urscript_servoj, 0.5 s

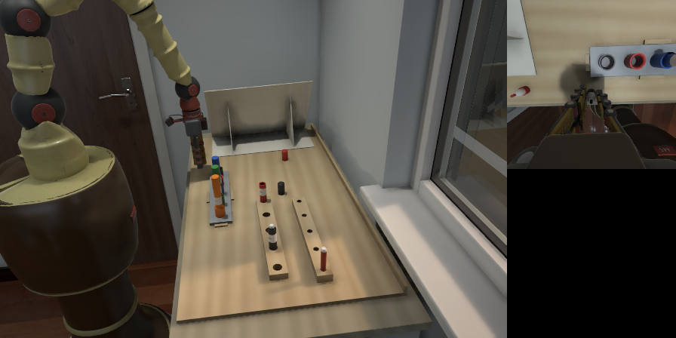R joints -30 10 45 103 0 22 30, 413 225 75, 1 0 -100, 0 -100 0, 20. Torso joints 274. Base. Camera 526 -1025 732, 6 87 -49, 99 -10 -7
servoj([-0.5291, 0.1674, 0.7824, 1.8054, 0.0020, 0.3756, 0.5260])
rq_move(216)
set_torso([0.274])
set_base([0.000, 0.000, 0.0000])

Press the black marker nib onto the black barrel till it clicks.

servoj([-0.4044, 0.1543, 0.7001, 1.7567, 0.0027, 0.5265, 0.4010])
rq_move(235)
set_base([0.000, 0.000, 0.0001])
